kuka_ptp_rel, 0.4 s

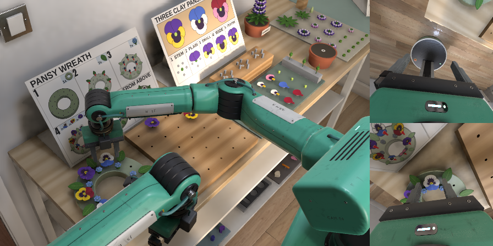R joints 76 25 -77 70 -105 91 -98, 721 -165 68, 1 0 -100, -63 -77 -1, 55. L joints 93 21 -78 128 -80 99 -72, 359 22 232, -1 0 -100, 0 -100 0, 110. Torso joints 580. Base. Camera 144 382 1019, 34 -60 -72, -85 -53 4

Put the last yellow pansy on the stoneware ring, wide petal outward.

R: PTP_REL {A1 -1.01, A2 7.32, A3 2.59, A4 6.72, A5 0.38, A6 1.76, A7 23.65}
R: GRIP(58.0)
